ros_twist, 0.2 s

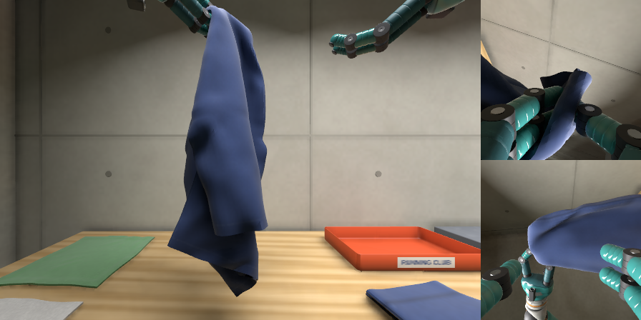R 474 -155 536, 60 80 -3, -4 -1 -100, 70, tips 0 -44 146, 12 43 146, -12 43 146. L 557 53 588, 76 -63 -17, 29 10 95, 0, tips 0 11 146, 12 -4 147, -12 -4 147. Base. Head 0 0. Camera 198 0 314, 100 0 0, 0 -100 0

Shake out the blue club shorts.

right_twist: {linear: {x: 0.012, y: 0.017, z: 0.020}, angular: {x: 0.04, y: -0.16, z: 0.09}}
right_gripper: {position: 0.070}
right_thumb: {thumb_x: 0.000, thumb_y: 0.000, thumb_z: 0.000}
right_index: {index_x: 0.000, index_y: 0.000, index_z: 0.000}
right_middle: {middle_x: 0.000, middle_y: 0.000, middle_z: 0.000}
left_twist: {linear: {x: 0.001, y: 0.000, z: -0.013}, angular: {x: 0.00, y: 0.00, z: -0.06}}
left_gripper: {position: 0.000}
left_thumb: {thumb_x: 0.000, thumb_y: 0.000, thumb_z: 0.000}
left_index: {index_x: 0.000, index_y: 0.000, index_z: 0.000}
left_middle: {middle_x: 0.000, middle_y: 0.000, middle_z: 0.000}
cmd_vel: {linear: {x: 0.000, y: 0.000}, angular: {z: 0.00}}
head: {pan: 0.00, tilt: 0.00}
